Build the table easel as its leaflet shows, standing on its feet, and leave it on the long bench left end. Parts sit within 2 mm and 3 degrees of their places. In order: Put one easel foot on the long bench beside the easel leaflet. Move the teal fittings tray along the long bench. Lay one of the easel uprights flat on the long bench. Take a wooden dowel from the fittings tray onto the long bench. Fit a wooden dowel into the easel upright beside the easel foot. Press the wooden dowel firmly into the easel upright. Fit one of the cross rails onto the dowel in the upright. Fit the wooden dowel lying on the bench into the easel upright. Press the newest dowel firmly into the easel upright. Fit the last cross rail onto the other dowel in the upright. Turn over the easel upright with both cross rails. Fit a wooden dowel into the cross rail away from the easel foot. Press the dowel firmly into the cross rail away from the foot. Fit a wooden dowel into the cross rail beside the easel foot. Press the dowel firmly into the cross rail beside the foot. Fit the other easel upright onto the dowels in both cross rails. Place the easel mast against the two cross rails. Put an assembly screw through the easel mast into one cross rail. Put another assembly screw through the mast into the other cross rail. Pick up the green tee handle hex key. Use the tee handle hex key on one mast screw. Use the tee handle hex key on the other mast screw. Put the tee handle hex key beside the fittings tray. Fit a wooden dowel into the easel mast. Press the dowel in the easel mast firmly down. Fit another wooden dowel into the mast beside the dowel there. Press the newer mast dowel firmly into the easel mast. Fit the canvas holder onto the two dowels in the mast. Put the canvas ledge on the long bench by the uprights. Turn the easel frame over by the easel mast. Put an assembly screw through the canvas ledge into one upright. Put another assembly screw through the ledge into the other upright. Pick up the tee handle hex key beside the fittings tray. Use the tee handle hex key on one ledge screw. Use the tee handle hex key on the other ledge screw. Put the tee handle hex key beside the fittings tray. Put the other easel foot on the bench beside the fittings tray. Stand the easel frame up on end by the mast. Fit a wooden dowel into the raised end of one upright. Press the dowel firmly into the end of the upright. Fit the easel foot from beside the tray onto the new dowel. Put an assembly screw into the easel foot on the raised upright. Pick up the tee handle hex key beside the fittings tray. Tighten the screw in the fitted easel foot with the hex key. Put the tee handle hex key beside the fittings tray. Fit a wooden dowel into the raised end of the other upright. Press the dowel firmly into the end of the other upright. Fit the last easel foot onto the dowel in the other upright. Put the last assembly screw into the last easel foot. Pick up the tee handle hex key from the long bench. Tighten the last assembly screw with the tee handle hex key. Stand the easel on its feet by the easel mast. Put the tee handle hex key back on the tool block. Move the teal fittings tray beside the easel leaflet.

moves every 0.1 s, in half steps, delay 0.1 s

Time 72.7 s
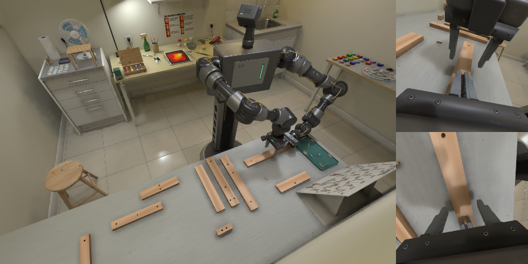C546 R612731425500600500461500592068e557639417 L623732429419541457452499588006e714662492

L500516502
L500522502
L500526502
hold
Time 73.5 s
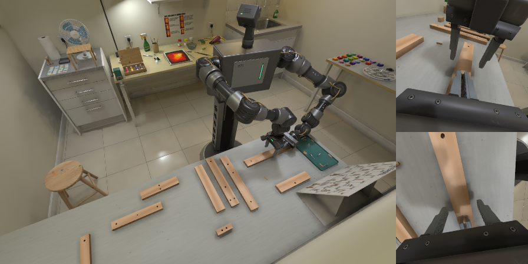C546 R612731425500600500461500592068e557639417 L623732429419538456452500588006e714663492

L502514502
hold
hold
L501512504
L501510504
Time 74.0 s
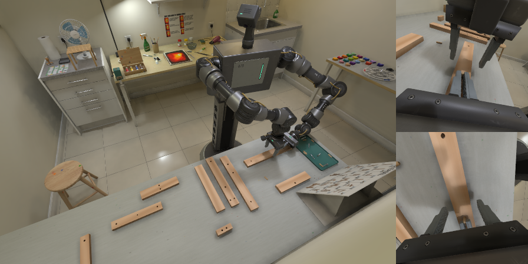C546 R612731425500600500461500592068e557639417 L623732429419539456452500588006e714663492

L501504504
L501498504
L501494504
L502490502
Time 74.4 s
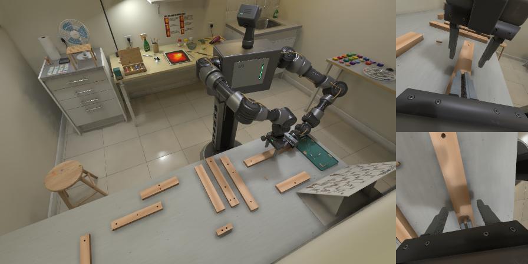C546 R612731425500600500461500592068e557639417 L623732429420541457452499588006e714662492

hold
hold
hold
L500502500497500504500
L500502500495500507500
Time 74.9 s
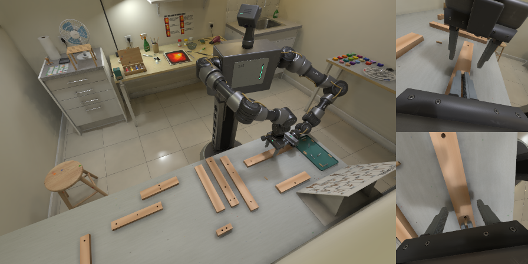C546 R612731425500600500461500592068e557639417 L623731429420541457452499588006e715661493

L500504500492500509500
L500506500492500509500
L500510500
L500510500
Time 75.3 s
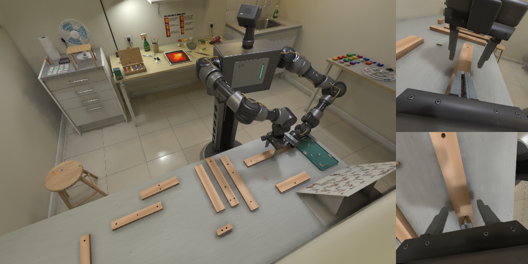C546 R612731425500600500461500592068e557639417 L623732429417534455452500588006e713664494

L500512500
L500514500
L500514500
L500514500
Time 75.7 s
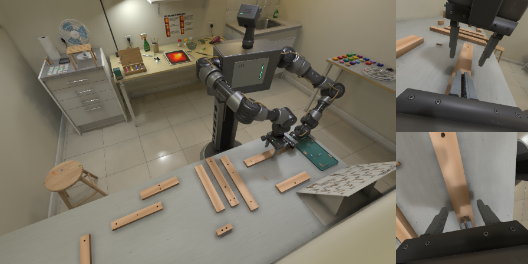C546 R612731425500600500461500592068e557639417 L623733429417533455452500588006e713665494

hold
L498512500
L498506500
L500502500
L500500500
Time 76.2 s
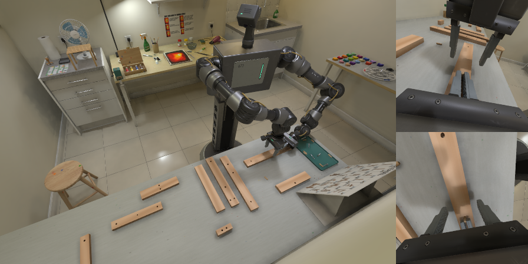C546 R612731425500600500461500592068e557639417 L623733429417533455452500588006e713666494

hold
hold
L498500500500500500514
L500500500502500500508
hold
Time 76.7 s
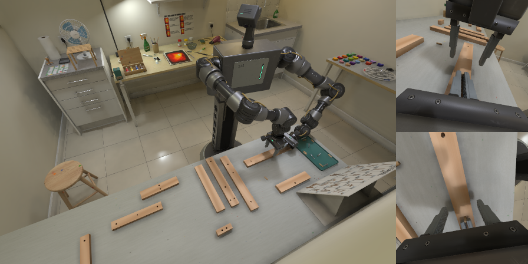C546 R612731425500600500461500592068e557639417 L623733429417534455452500588012e713665494

hold
hold
hold
L500496500
L500490500
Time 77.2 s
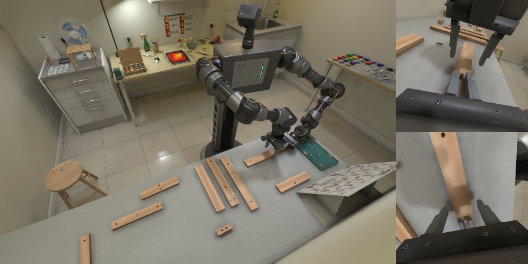C546 R612731425500600500461500592068e557639417 L623733429417534455452500588014e713665494

L500482498498500502500
L499474494497500504500e505488497
L498478489495500507500e501496496
L497492483492500513500e491514494
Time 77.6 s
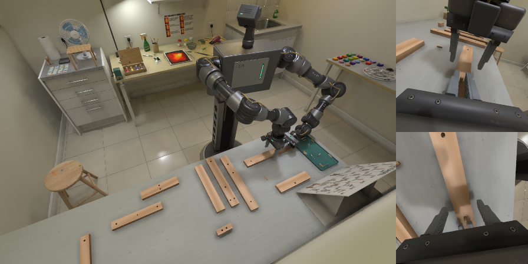C546 R612731425500600500461500592068e557639417 L623729428416531455452500588014e714663494

L497508485494500513500
L497518491496500509500
L498522498
L500532500
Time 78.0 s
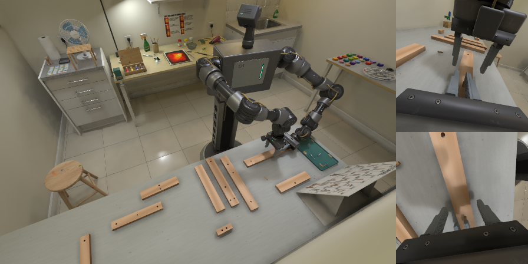C546 R612731425500600500461500592068e557639417 L623730426414523454453500588014e711668493

L500534500
L500534500
L500536500
L500534500
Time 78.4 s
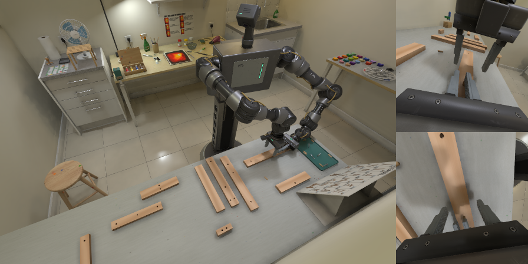C546 R612730426500600500461500592068e557639417 L623731426414523454453500588014e711668493

L500522502
L500504502
L500490502
L498480502
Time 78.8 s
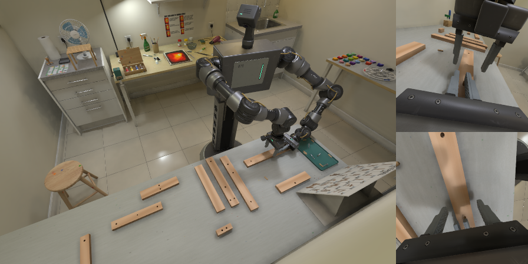C546 R612731425500600500461500592068e557639417 L623731426415525454453499588014e712668493

L500476502
hold
hold
hold
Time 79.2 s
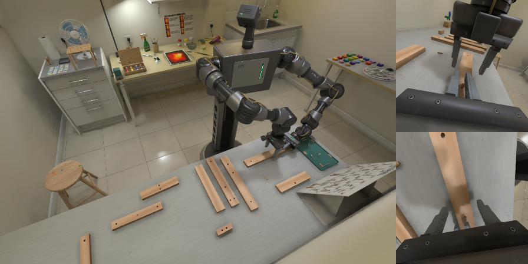C546 R612731425500600500461500592068e557639416 L623728426415524454452500588014e713666494

hold
hold
hold
L498508500
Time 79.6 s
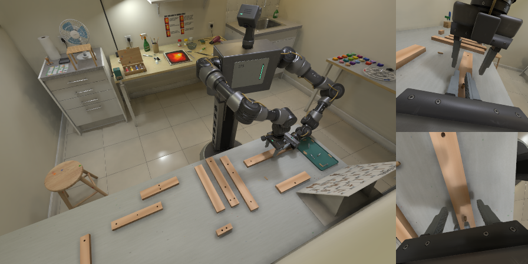C546 R612731425500600500461500592068e557639417 L623728426415524454452500588014e713666494

L498516498
L498522498
L500522498
L498520500
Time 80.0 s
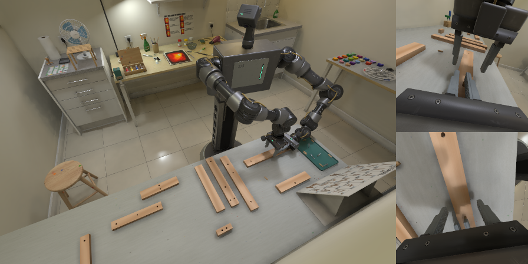C546 R612731425500600500461500592068e557639417 L622731426415524454452500588014e711668493

L498524500
L500530500
L500534500
L500536500
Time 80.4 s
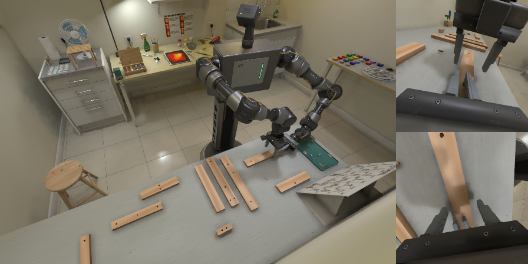C546 R612730426500600500461500592068e557639417 L622731426415524454452500588014e711668493

hold
R501502494 L500534500
L500526500
L502510500
L502492500
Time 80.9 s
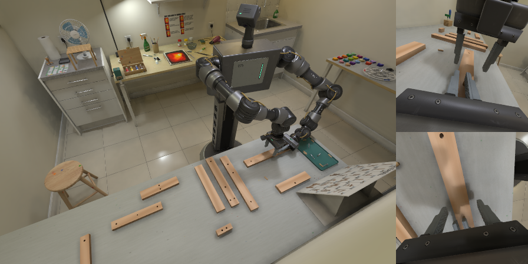C546 R612730426500600500461500592068e557639416 L622731426415525454452500588014e711668493

L502482498
R502498500 L502474498
L502482502
hold
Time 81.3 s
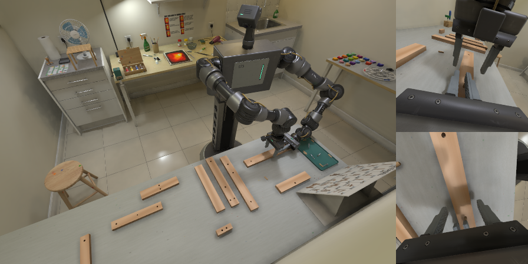C546 R612731425500600500461500592068e557639416 L623728425415524454452500588014e713666494

hold
hold
R500502500
hold
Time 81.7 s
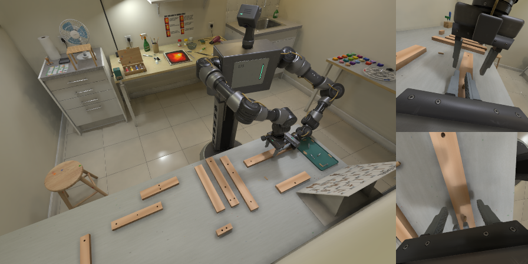C546 R612731425500600500461500592068e557639417 L623728426415524454452500588014e713666494

L498504502501500496500
L496512499506500489500
R498500500 L494520499509500485500
L494522499506500487500
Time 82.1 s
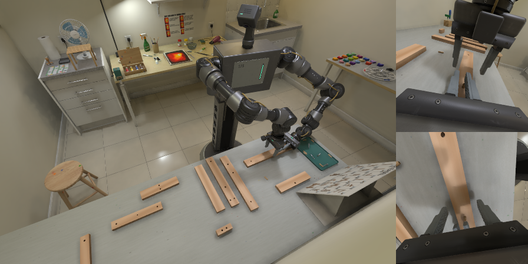C546 R612731425500600500461500592068e557639417 L623729426416529454452500588014e713665492

L496522499503500492500
L498520500
L500522500
L500528500
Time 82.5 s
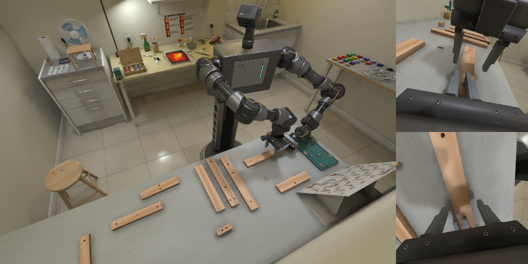C546 R612730425500600500461500592068e557639416 L622732425417533455452500588014e712665491

L500530500
hold
hold
L500524500
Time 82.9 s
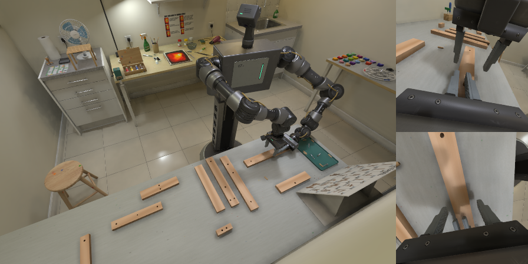C546 R612730426500600500461500592068e557639416 L622732425416531455453500588014e711666491

L502514502e501494494
L502498502
L502484500
L500476500
R502498502 L500476500
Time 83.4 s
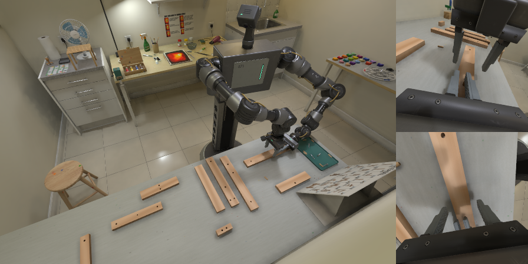C546 R612731425500600500461500592068e557639416 L622731425417533455452499588014e712664491

hold
hold
hold
hold
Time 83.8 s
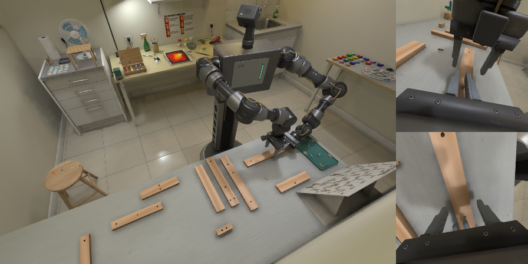C546 R612731425500600500461500592068e557639417 L622728425417534455452500588014e713663491

hold
R498482500 L500476502
R498462500e501458494 L500456500
R500428500e505416493 L500460500
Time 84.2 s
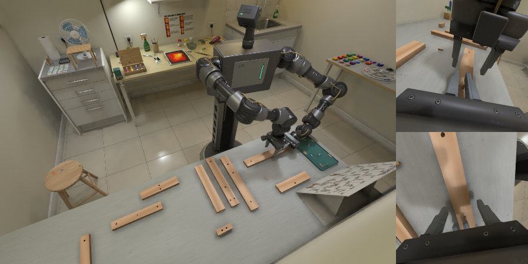C546 R612729425500600500461500592068e557635416 L622726425417534455452500588014e715660492

R500406502e505398497 Le506492503
R500414502e498416498
R500438500e496450499
R500470500
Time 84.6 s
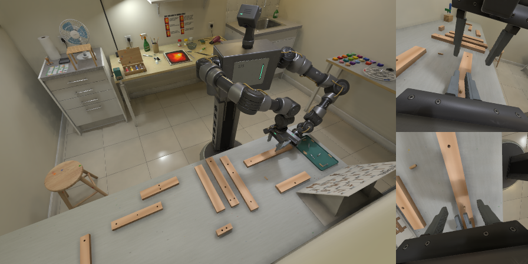C546 R612712425500600500461500592068e557619415 L622722426417534455452500588014e715659492

hold
hold
hold
L500500500
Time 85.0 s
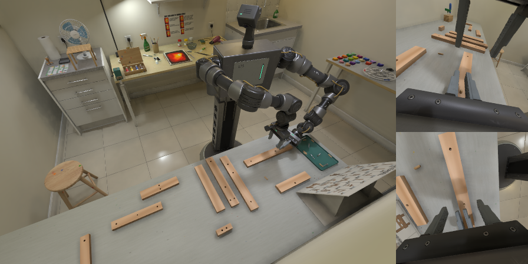C546 R612710425500600500461500592068e556619415 L622722425417534455452500588014e715659492

hold
hold
B500500497
B500500490
B500500482
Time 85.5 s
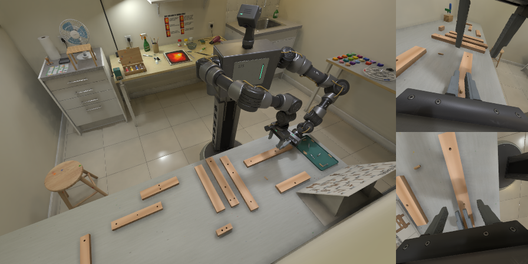C546 R612710425500600500461500592068e556619415 L622722425417534455453500588014e715659492

B500500474
B500500467
B500500460
R498500500 L498500500 B500500454
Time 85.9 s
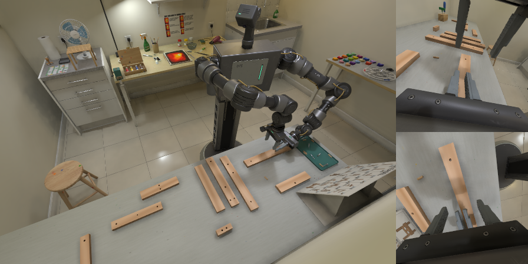C546 R604710422500600500468500595068e548619416 L614722422414534462459500591014e712659481

B500500448
R496500499 L496500499 B500500442
B500500437
B500500432
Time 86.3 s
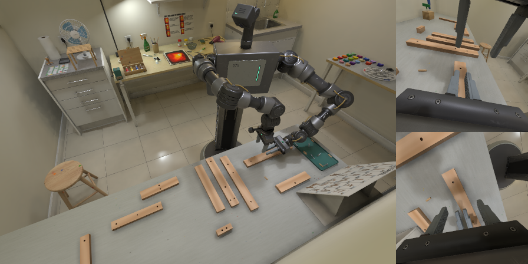C546 R584710417500600500486500599068e525619422 L594722415409534478476500597014e699659452

B500500428
B500500425
B500500422
B500500419
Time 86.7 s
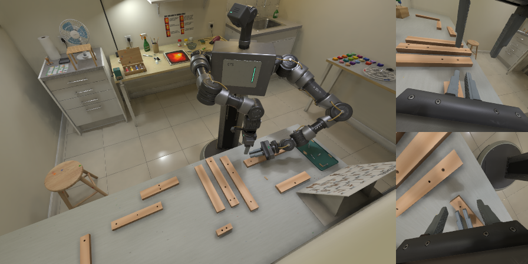C546 R559710416500600500508500600068e502619435 L568722412406534499498500600014e678659424

B500500419
B500500418
B500500417
B500500418
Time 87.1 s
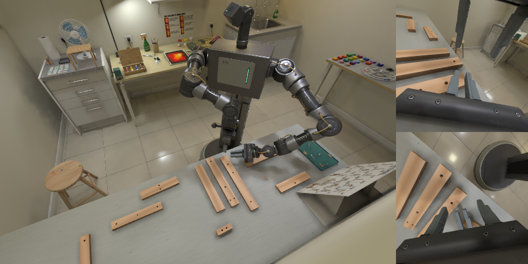C546 R531710422500600500533500594068e480619454 L538722415409534522524500597014e648659400

B500500418
B500500419
B500500422
B500500426
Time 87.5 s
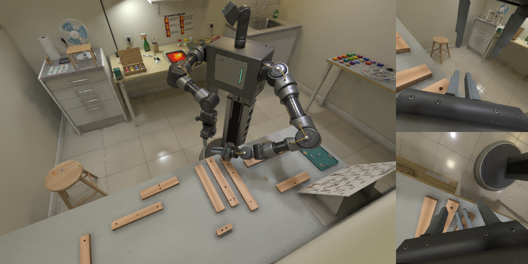C546 R508710432500600500552500585068e468619471 L514722424415534541544500590014e623659387

B500500429
B500500433
B500500438
B500500444
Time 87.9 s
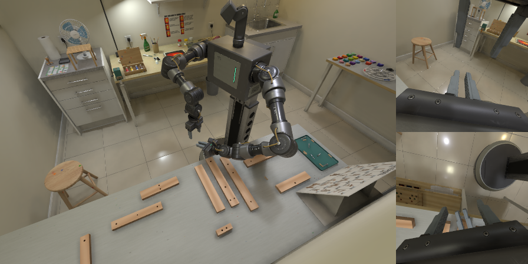C546 R489710447500600500570500572068e458619494 L493722438426534559562500578014e591659378

B500500450
B500500457
B500500463
B500500470
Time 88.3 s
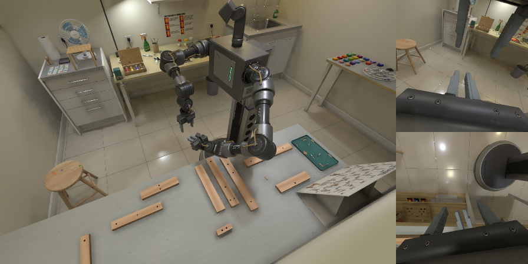C546 R476710461500600500581500559068e453619515 L479722452438534570575500566014e563659376

R502500498 B500500477
L502498498 B500500484
B500500492
B504500498
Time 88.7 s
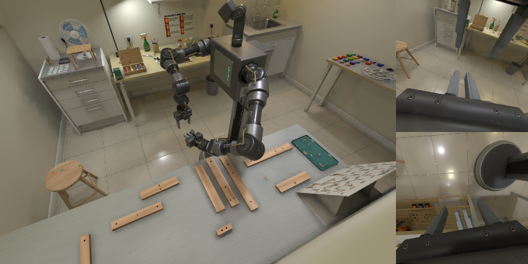C546 R472710467500600500584500554068e453619520 L474722457442534574579500562014e556659377

L500500498 B513500500
R498500498 B527500500
B540500500
B550500500
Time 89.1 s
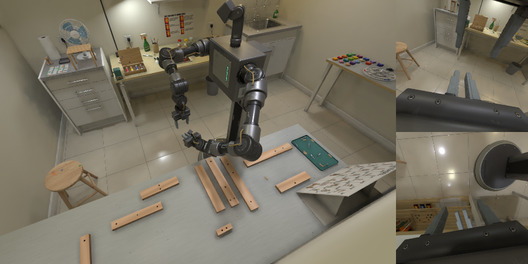C546 R466709464500600500584501554068e443619516 L467722455442534574579501562014e545659372

B556500500
B559500500
B558500500
B552500500
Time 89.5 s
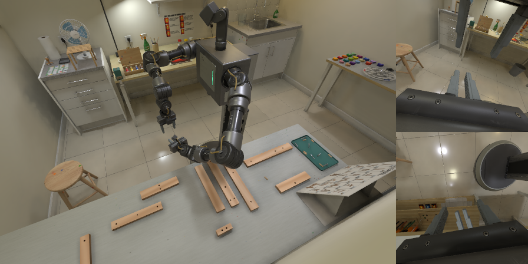C546 R445710455500600500584500554068e426619509 L447722446442534574579500561014e528659365

B542500500
B531500500
B517500500
hold
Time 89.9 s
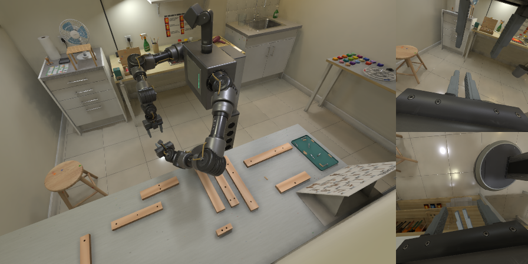C546 R427711448501600500584499554068e408619501 L428723438442534574579500561014e510659357

hold
R504498503
hold
hold
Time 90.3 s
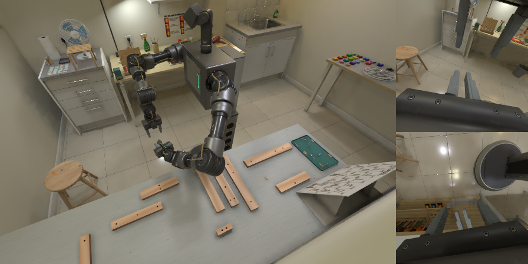C546 R427710448500600500584500554068e407619501 L428722438442534574579500561014e509659357

hold
hold
hold
L499500484499494496540
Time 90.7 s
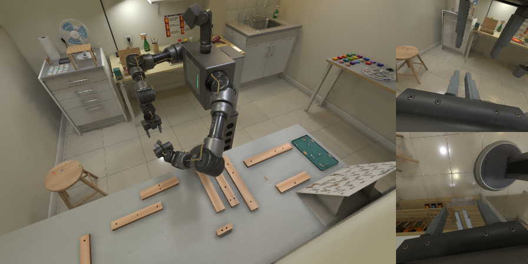C546 R426710448500600500584500554068e407619501 L428722438442534574579500561014e509659357

L495502460497486491540
L491502425495474483540
L488502394494466477540
L488500374493458472500
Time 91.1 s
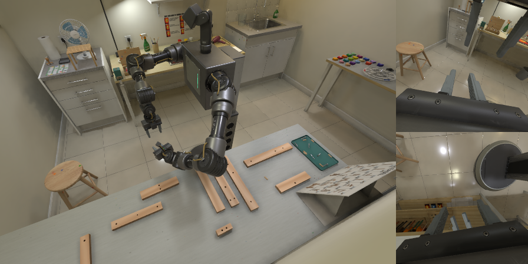C546 R426710448500600500584500554068e407619501 L427722428437540566571495571044e515655354

L489500366491454470500
L492500364491454470500
L494504365491454470500e523454486
L494504365491454470500
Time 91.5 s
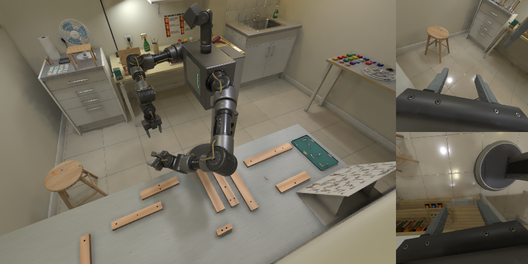C546 R426710448500600500584500554068e407619501 L425723405430555546548488587063e521648351

L494504365491452470500
L494504365491452468500
L494504365491452468500
L492502364491454468500
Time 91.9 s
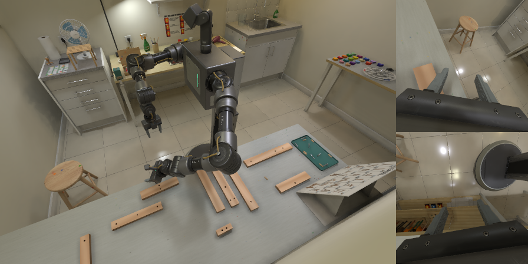C546 R426710448500600500584500553068e407619501 L424724378432571520515486598063e523641349

L494502365491454468500
L497498369491454470500e451474503
L498500376491456472500e438476507
L492512395492464474500e433490512
